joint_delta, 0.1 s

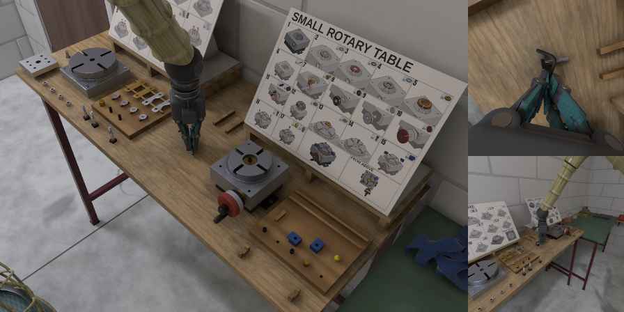R joints 134 17 0 105 -24 -30 140, 720 -340 892, 0 0 -100, 76 -65 0, 4. Torso joints 655. Base. Camera 181 -946 1650, 53 45 -71, 65 -76 0

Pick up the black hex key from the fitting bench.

R509500499502503492498496
